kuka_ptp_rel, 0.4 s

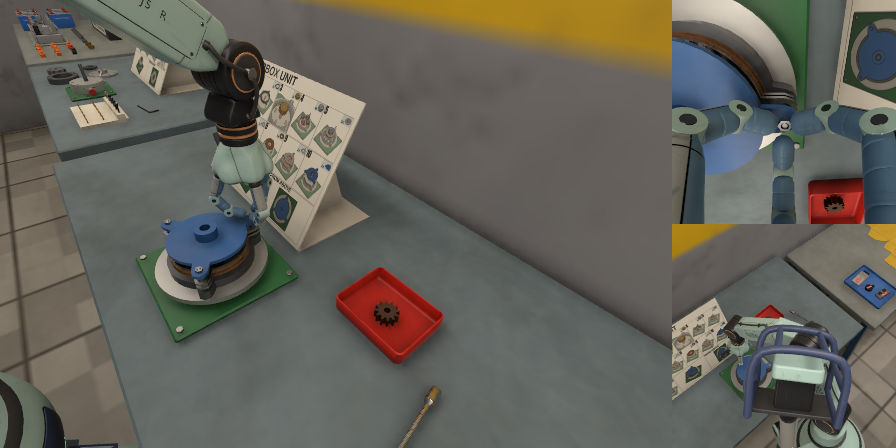R joints -31 13 106 -7 52 47, 377 228 88, 0 0 -100, 97 -22 0, 14, tips 0 -15 133, 13 7 133, -13 7 133. Torso joints 198. Base. Camera 350 -281 465, 28 73 -62, 94 -33 3

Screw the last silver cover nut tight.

PTP_REL {A1 -0.10, A2 0.10, A3 -0.15, A4 -0.11, A5 0.01, A6 -49.08}
GRIP(13.9)
